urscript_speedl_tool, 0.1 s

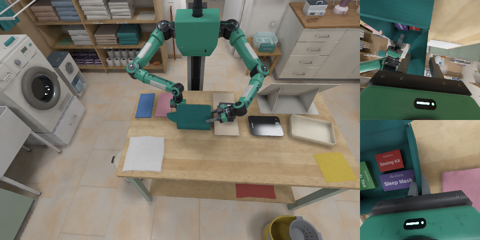R -62 1061 815, -2 97 -26, -100 0 8, 9. L 138 956 702, -89 46 7, -8 0 -100, 50. Base. Camera 1988, -4 81 58, 100 5 0

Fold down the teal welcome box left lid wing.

speedl(in_tool([0.000, 0.000, 0.000, 0.00, 0.00, 0.00]), a=5) # right
rq_move(255) # right
speedl(in_tool([-0.022, 0.013, 0.047, -0.03, -0.10, -0.03]), a=5) # left
rq_move(166) # left
set_base([0.000, 0.000, 0.00])
